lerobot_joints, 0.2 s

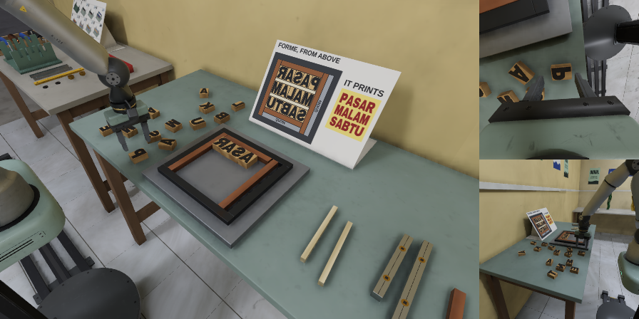R joints -39 21 -49 132 28 36 67, 401 -31 68, 1 0 -100, -99 15 -1, 62. Torso joints 486. Base. Camera 113 -730 587, 55 51 -66, 67 -74 -1
{"j1.pos": -38.6, "j2.pos": 21.5, "j3.pos": -49.0, "j4.pos": 132.3, "j5.pos": 28.0, "j6.pos": 36.2, "j7.pos": 67.2, "grip.pos": 56, "t1.pos": 485.8, "forward.pos": 0.0, "left.pos": 0.0, "turn_left.pos": 0.0}

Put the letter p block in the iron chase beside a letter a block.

{"j1.pos": -38.5, "j2.pos": 22.2, "j3.pos": -47.4, "j4.pos": 133.8, "j5.pos": 29.9, "j6.pos": 34.1, "j7.pos": 67.0, "grip.pos": 56, "t1.pos": 485.9, "forward.pos": 0.0, "left.pos": -0.1, "turn_left.pos": 0.0}
